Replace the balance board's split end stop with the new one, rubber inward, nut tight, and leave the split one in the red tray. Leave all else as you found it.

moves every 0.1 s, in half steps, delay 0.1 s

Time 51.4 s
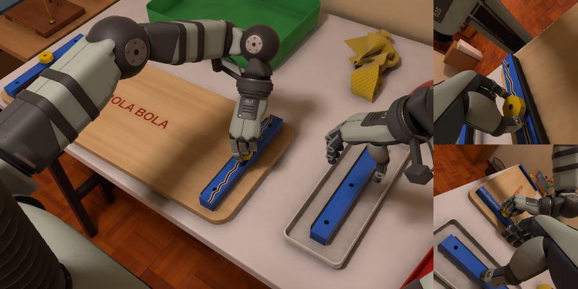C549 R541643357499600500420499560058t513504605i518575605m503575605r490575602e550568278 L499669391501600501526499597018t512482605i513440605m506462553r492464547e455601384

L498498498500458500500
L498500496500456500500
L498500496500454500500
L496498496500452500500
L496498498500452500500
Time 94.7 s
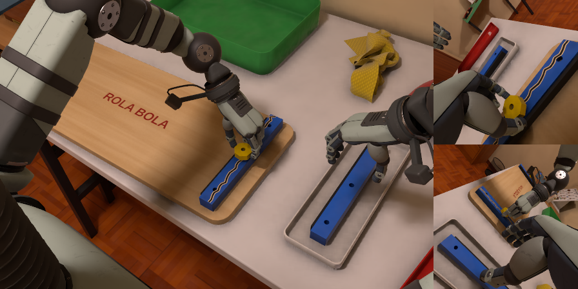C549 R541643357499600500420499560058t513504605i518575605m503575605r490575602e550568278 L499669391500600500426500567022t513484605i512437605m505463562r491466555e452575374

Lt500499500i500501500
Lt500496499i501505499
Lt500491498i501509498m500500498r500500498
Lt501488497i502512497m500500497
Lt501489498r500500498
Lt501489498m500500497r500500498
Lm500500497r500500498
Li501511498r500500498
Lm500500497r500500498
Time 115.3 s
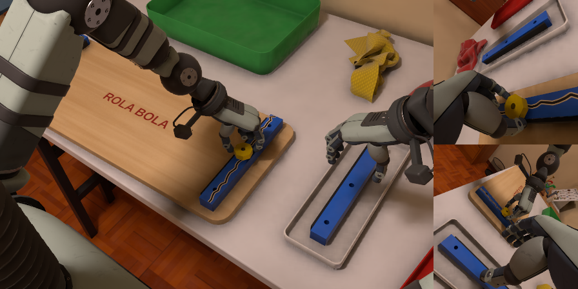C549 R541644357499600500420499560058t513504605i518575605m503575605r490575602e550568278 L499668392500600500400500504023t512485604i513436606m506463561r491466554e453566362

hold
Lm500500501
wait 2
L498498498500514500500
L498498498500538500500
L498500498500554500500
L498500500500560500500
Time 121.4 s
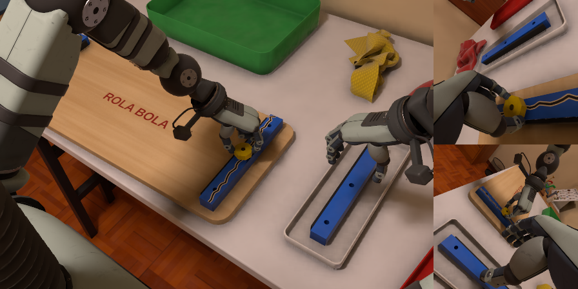C549 R541643357499600500420499560058t513504605i518575605m503575605r490575602e550568278 L499668391500600500400500504018t512481604i513440605m506462553r491464547e453565362

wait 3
L498496500
hold
hold
L498494498
hold
L498500500
hold
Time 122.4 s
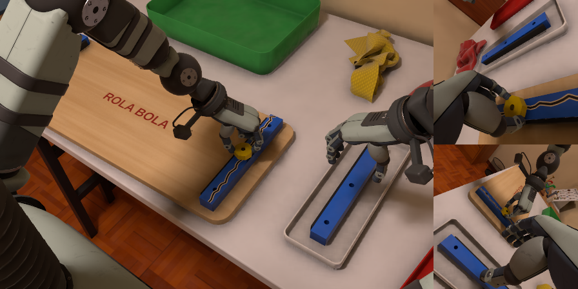C549 R541644357499600500420499560058t513504605i518575605m503575605r490575602e550568278 L499668391500600500400500504018t512482604i513440605m506462553r491464547e453565362

hold
hold
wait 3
Lt502488498i500511498r500499500
hold
Lt501489498i501512497
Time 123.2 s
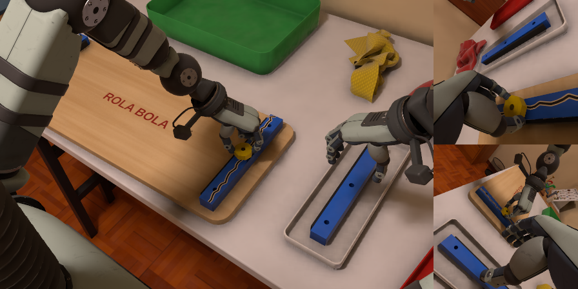C549 R541644357499600500420499560058t513504605i518575605m503575605r490575602e550568278 L499668391500600500400500504018t513481604i513440605m506462553r491464547e453565362

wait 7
Lt500492498i501508498
Lt500498500i500502500
Lt500501500i500499500
hold
Lt500501500i500499500
Lt500501500
Lt500502500i500498500
hold
hold
Lm500501504r500501503
Lm500502506r500501504
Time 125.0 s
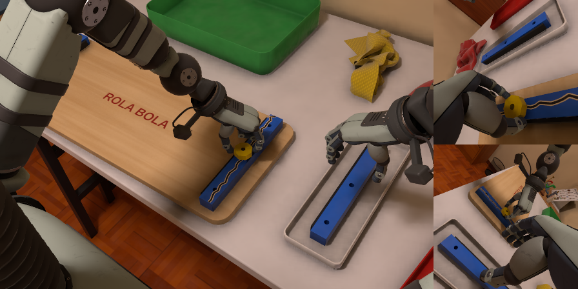C549 R541644357499600500420499560058t513504605i518575605m503575605r490575602e550568278 L499668391500600500400500504023t513485605i513436605m506462553r491463547e453565362

Lm500502506r500501504
Lm500500505r500501504
Lm500499504r500501504
hold
Lr500501502
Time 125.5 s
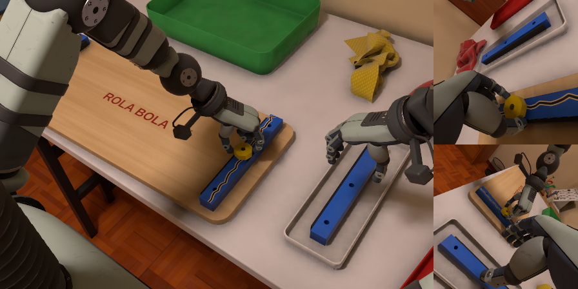C549 R541644357499600500420499560058t513504605i518575605m503575605r490575602e550568278 L499668391500600500400500504022t513485605i513436605m506464561r491465553e453565362

hold
hold
L498500498500506500500
L498500498500528500500
L498498500500550500500
L498498500500560500500
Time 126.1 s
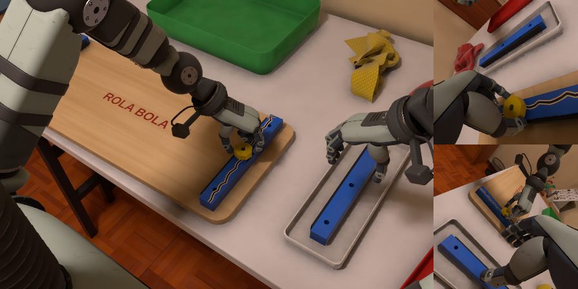C549 R541643357499600500420499560058t513504605i518575605m503575605r490575602e550568278 L499668391500600500401500514023t513485605i513436605m506463562r491466555e452566364

L498500500500560500500
L498500500500560500500
L500498498500560500500
L500498498500558500500
L498498498500554500500
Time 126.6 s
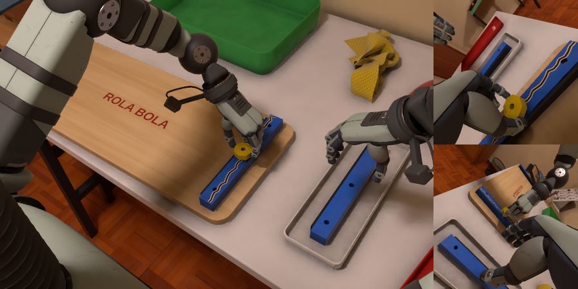C549 R541644357500600500420499560058t513504605i518575605m503575605r490575602e550568278 L499668391499600500425500566023t513485605i513436605m506463562r491466555e452575373

L498500498500554500500
L498500498500552500500
L498500498498548500500
L498498498500546500500
L498498498500546500500
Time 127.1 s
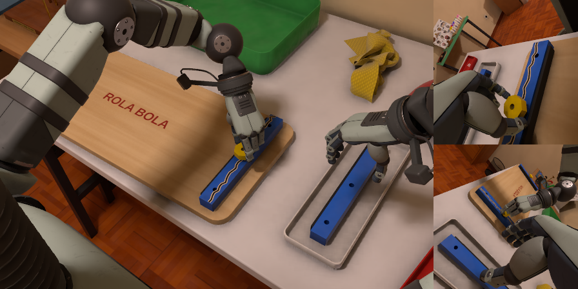C549 R541643357499600500420499560058t513504605i518575605m503575605r490575602e550568278 L499668391499600500467500594023t513485605i513436605m506463562r491466555e454586380

L498500498500542500500
L496500500500538500500
L496500498500536500500
L498500496500536500500
L498498496500538500500
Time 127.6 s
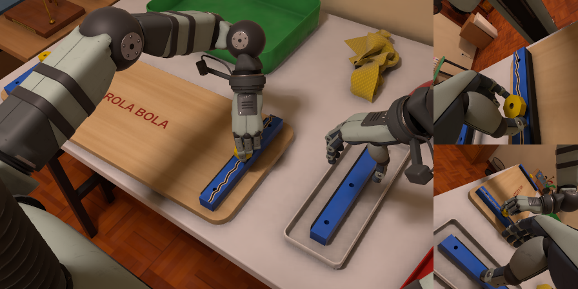C549 R541644357499600500420499560058t513504605i518575605m503575605r490575602e550568278 L499668392500600500506500600023t513485605i513436605m506463562r491466555e454598385

L496498498500544500500
L496500496500550500500
L496500496500552500500
L498500496500538500500
L498498496
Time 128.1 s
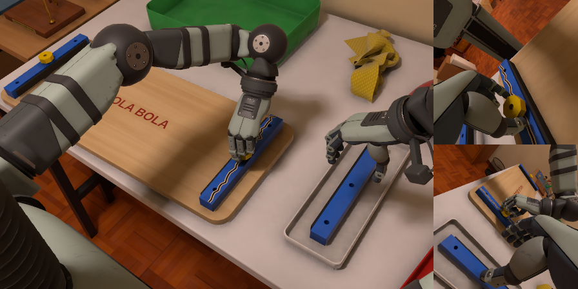C549 R541643357499600500420499560058t513504605i518575605m503575605r490575602e550568278 L499668391500600500548500588023t513485605i513436605m506463562r491466555e456605384

hold
L496500498502500500500
L496500498
hold
hold
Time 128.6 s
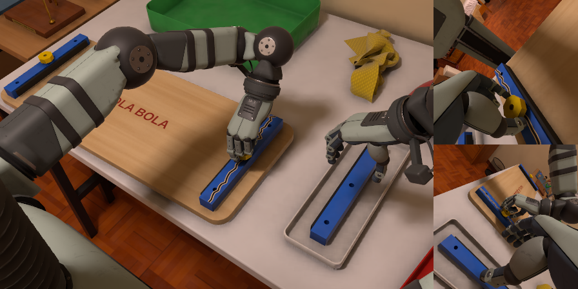C549 R541643357499600500420499560058t513504605i518575605m503575605r490575602e550568278 L499668391500600501554500584023t513485605i513436605m506463562r491466555e457605383

Lt500499500i500501500
Lt500496500i500504500
Lt500495500i500505500
Lt499500500i500505500
Lt500496499
Lt500492498i501508498m500500498r500500498
Lt500487497i501512497m500500497
Lr500500497
Lm500500497
Lt501488498r500500498
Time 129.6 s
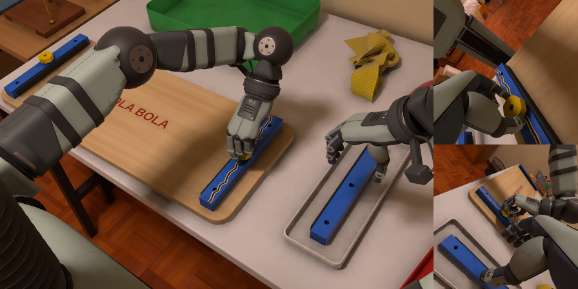C549 R541644357499600500420499560058t513504605i518575605m503575605r490575602e550568278 L499668391500600501554500584019t513482604i512439605m506463559r491466553e457605384

Lm500500497r500500498
hold
Lm500500497r500499498
hold
Lm500500498r500499498
hold
Lm500499498r500499498
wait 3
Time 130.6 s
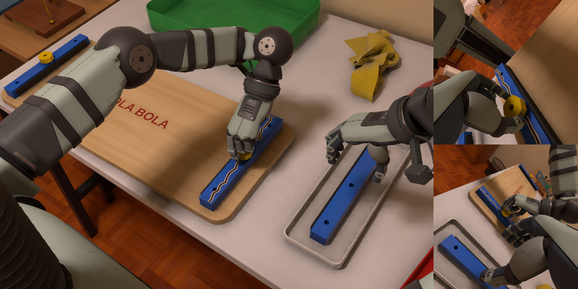C549 R541643357499600500420499560058t513504605i518575605m503575605r490575602e550568278 L499668391500600501554500584019t513482604i512439605m506462553r491464547e457605384

L498498498500494500500
L498498498500472500500
L496498498500454500500
L496498498500446498500
L498498498500448498500
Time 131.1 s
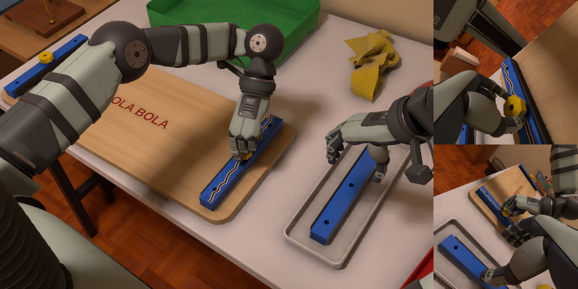C549 R541644357499600500420499560058t513504605i518575605m503575605r490575602e550568278 L499668391500600501532500595019t512482604i512439605m506462553r491464547e455603385

L498498498500454500500
L498498498500460500500
L498498496500462500500
L498498496500462500500
L498498498500462498500
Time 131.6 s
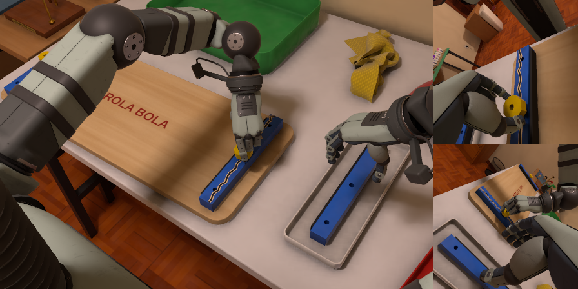C549 R541644357499600500420499560058t513504605i518575605m503575605r490575602e550568278 L499668391499600500490499600019t512482604i512439605m506462553r491464547e455595383

L498498498500458498500
L498498496500452500500
L498498498500448500500
L498498498500448500500
L498498498500448500500
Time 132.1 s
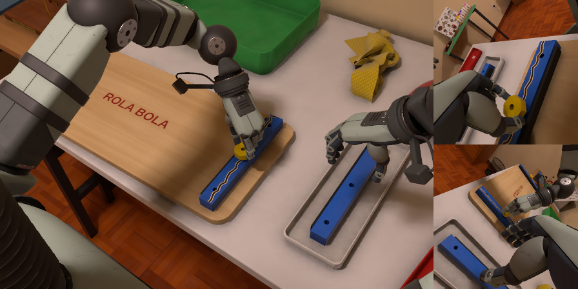C549 R541644357499600500420499560058t513504605i518575605m503575605r490575602e550568278 L499668391500600500448500585018t512482604i512439605m506462553r491464547e455583377

L498498498500444500500t503488498
L498498498500442500500
L498498498500442498500
L498498498500440498500
L498498498500436500500
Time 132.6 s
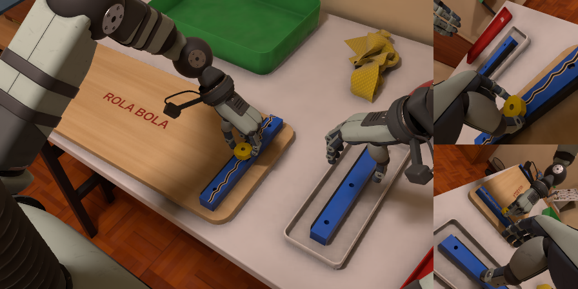C549 R541644357499600500420499560058t513504605i518575605m503575605r490575602e550568278 L499668391500600500411500546018t512482604i512440605m506462553r491464547e454573369

L498498498500434500500
L498498498500448500500
L498498498500474500500
hold
hold
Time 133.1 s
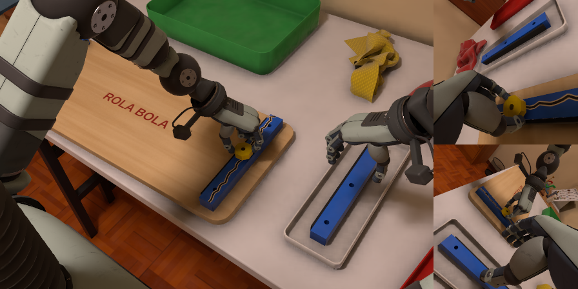C549 R541643357499600500420499560058t513504605i518575605m503575605r490575602e550568278 L499668391500600499400500504018t512481605i512439605m506462553r491464547e455566361

hold
L498498498500500500500t504489498
hold
Le492500508
L498496498
Le490498508
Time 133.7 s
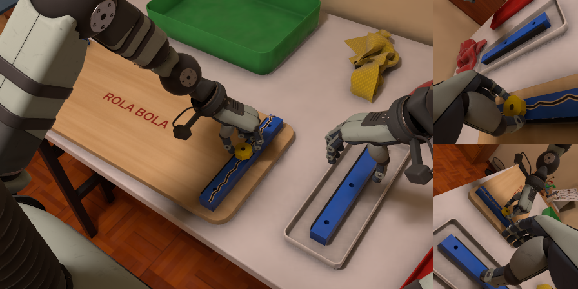C549 R541644357499600500420499560058t513504605i518575605m503575605r490575602e550569278 L499668391500600499400500504018t513481605i512440605m506462553r491464547e454566361

L498498498e502504504
hold
hold
hold
hold
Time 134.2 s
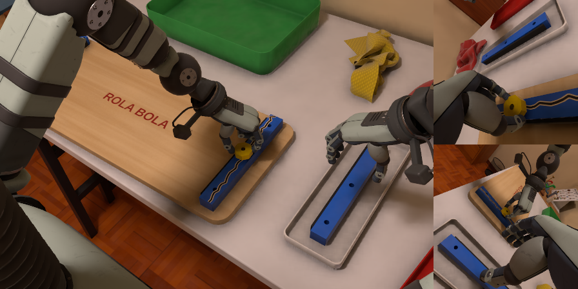C549 R541644357499600500420499560058t513504605i518575605m503575605r490575602e550568278 L499668391500600499400500504018t513481605i512439605m506462553r491464547e454566361

hold
hold
hold
hold
Lt500489498
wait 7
Lt500493499i501507499
Lt500498500i500502500
Lt500501500i500499500
hold
L498500500t500501500i500499500
Lt500501500
Lt500502500i500498500
hold
Li500499500
Li500501500m500501504r500501504
Li501501500m500500505r500502505
Lm500500505r500502506
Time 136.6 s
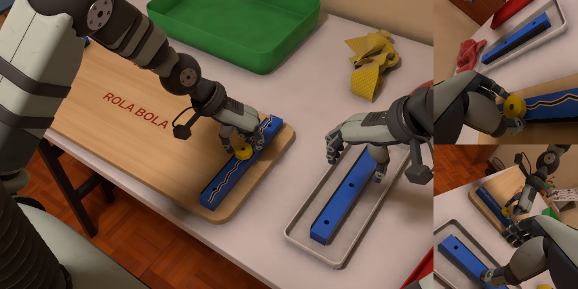C549 R541644357499600500420499560058t513504605i518575605m503575605r490575602e550569278 L499668391500600499400500504023t512485605i512436605m506462553r491465548e454566361

Lm500500505r500501505
Lm500501504
Lm500501504
hold
hold
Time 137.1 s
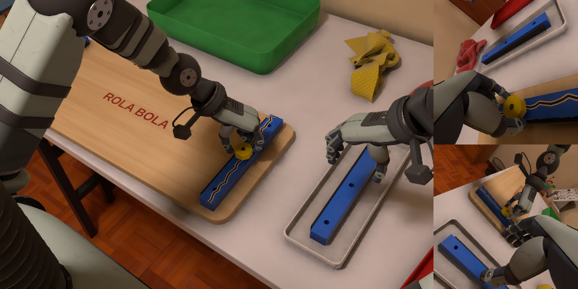C549 R541644357499600500420499560058t513504605i518575605m503575605r490575602e550569278 L499668391500600499400500504022t512485605i513437605m506463561r491466555e454566361

Lt501497500i500502500
Lt501494500i500505500
Lt500494500
Lt500499500i500501500
Lt500495499i500505499
Lt500490498i501509498m500500498r500499498
Lt501487497i502512497m500500497r500500497
hold
L498498498t501487497i502512498m500500497r500500498
Lm500500497r500500498
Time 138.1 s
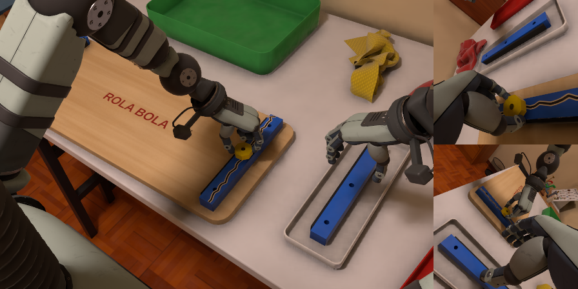C549 R541644357499600500420499560058t513504605i518575605m503575605r490575602e550569278 L499668391500600499400500504017t513481605i513439605m506463560r491466553e454566361

Lr500500498
hold
Lm500500497r500499498
hold
hold
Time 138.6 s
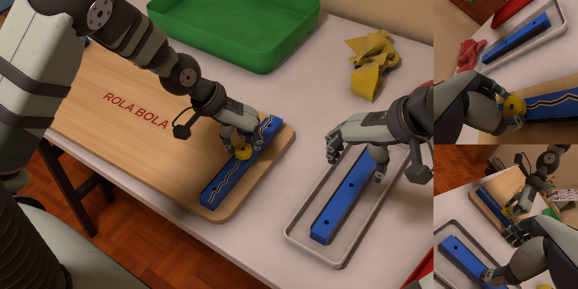C549 R541644357499600500420499560058t513504605i518575605m503575605r490575602e550568278 L499668391500600499400500504017t513481605i513439605m506463555r491466550e454566361

Lm500499498r500499498
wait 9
L498498500
hold
hold
hold
Lt500492498i500508498
Lt500498500i500502500
Lt500501500i500499500
hold
Lt500501500i500499500
Li500499500
Lt500504500i500496500
hold
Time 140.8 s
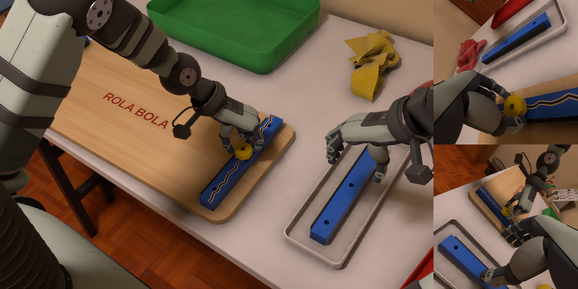C549 R541644357499600500420499560058t513504605i518575605m503575605r490575602e550569278 L499668391500600499400500504021t513483605i513437606m506462553r491464547e454566361

Li500498500m500500501r500500501
Lm500501505r500501504
Li500501500m500502506
Lm500501506r500501505
Lm500500505r500501504
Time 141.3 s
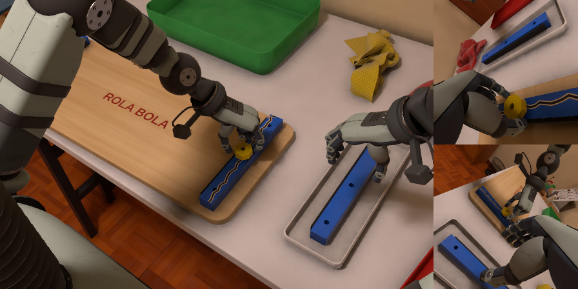C549 R541644357499600500420499560058t513504605i518575605m503575605r490575602e550569278 L499668391500600499400500504025t513487605i513434606m506464558r491465551e454566361

Lr500501504
hold
hold
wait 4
L498500498500508500500m499500501
L498500498500530500500
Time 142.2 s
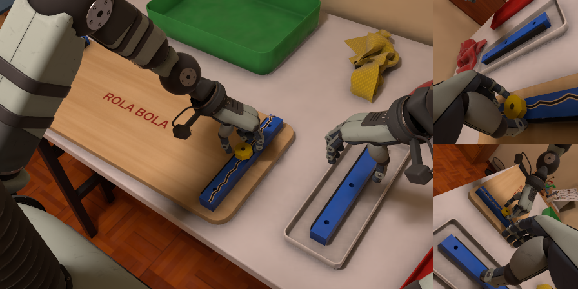C549 R541643357499600500420499560058t513504605i518575605m503575605r490575602e550569278 L499668391500600499400500504025t513487605i513435606m506463562r491466555e454566361

L498498500500550500500
L498500500500560498500
L498500500500562498500
L498498500500560500500
L498498498500558500500
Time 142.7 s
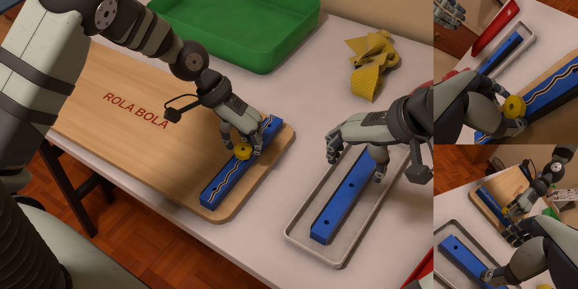C549 R541644358499600500420499560058t513504605i518575605m503575605r490575602e550569278 L499668391500600500412500547025t513487605i513435606m505464563r491466555e453572370

L498500498500556500500
L498500498498554500500
L498498498498552500500
L498498498500534500500
hold
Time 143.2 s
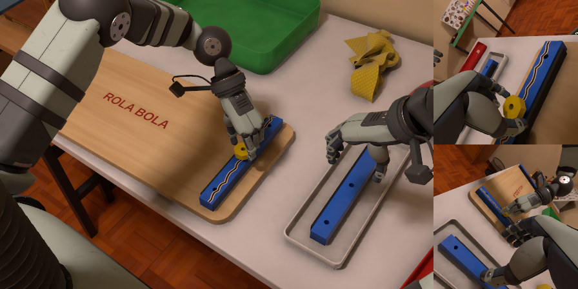C549 R541644357499600500420499561058t513504605i518575605m503575605r490575602e550568278 L499668391500600499449501586025t513487605i513435606m505464563r491466555e454582377

L498500498
L498500498500500500500
hold
hold
hold
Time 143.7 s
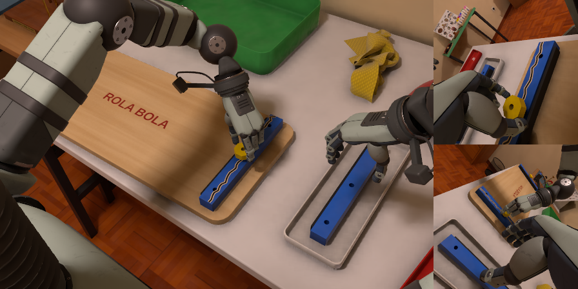C549 R541644357499600500420499560058t513504605i518575605m503575605r490575602e550568278 L499668391500600499454501589025t513487605i513435606m505464563r491466555e454583378

Lt500498500i500502500
Lt500495500i500505500
Li500506500
Lt500495500i500506500
Lt500498500i500501500
Lt500496499i500506499m500500499
Lt500491498i501510498m501500498r500500498
Lt500488497i501513497m501500497
Lr500500497
Lt501488497i501513497m500500497
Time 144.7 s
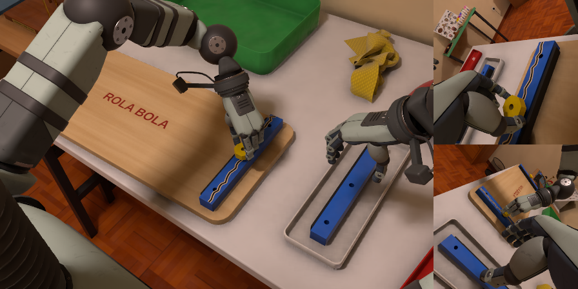C549 R541644357499600500420499560058t513504605i518575605m503575605r490575602e550568278 L499668391500600499454501589018t512482604i513439605m506463560r491466553e454583378

Lr500500498
Lt501492498i501509498m500500497r500500498
Lt500495499i500506499r500500498
Lm500500497r500499498
hold
Li501507499m500499499
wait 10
L498498498500494500500
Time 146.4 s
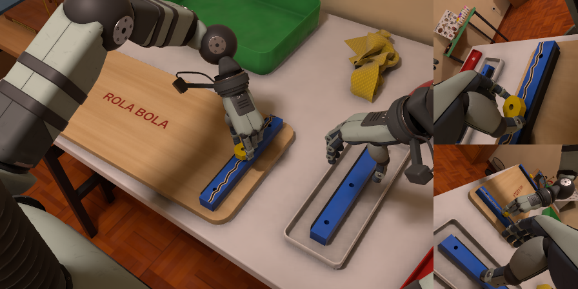C549 R541643357499600500420499560058t513504605i518575605m503575605r490575602e550568278 L499668391500600499454501589019t512482604i513439606m506463555r491465550e454583378

L498498498500482500500
L498498498500474500500
L498498500500472500500
L500498500500470500500
L500498500502468500500
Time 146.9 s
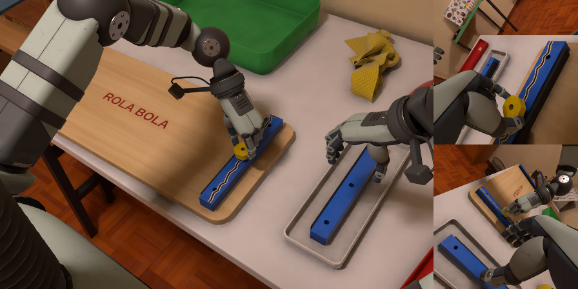C549 R541643357499600500420499560058t513504605i518575605m503575605r490575602e550568278 L499668391500600499439501579019t512482604i513439606m506463555r491465550e453580376

L498498498502470500500m500501501
L498498498500470500500
L498498498500470500500t501494499
L498498500500470500500
L498498500500470500500
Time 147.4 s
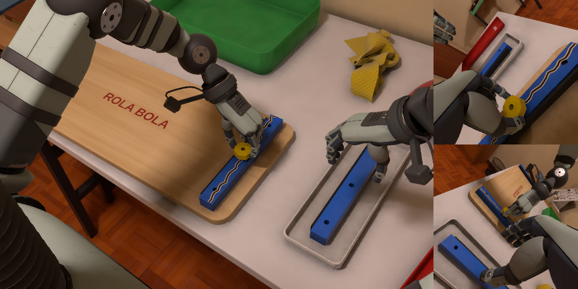C549 R541644357499600500420499560058t513504605i518575605m503575605r490575602e550569278 L499668391500600499419500558019t512482604i513439606m506463556r491465550e453574372

L498498498500470500500
L498498498502470500500
L498498498502470500500
L498498498500470500500
L498498500500470500500
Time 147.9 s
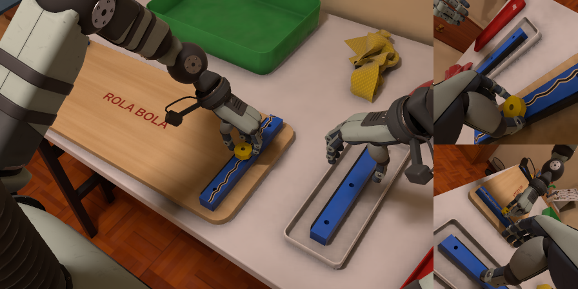C549 R541644357499600500420499560058t513504605i518575605m503575605r490575602e550569278 L499668391500600499405500532019t512482604i513439606m506464556r491465550e453569367

L498498500500470500500
L498498500500470500500
L498498500500476500500
L498498498500486500500
hold
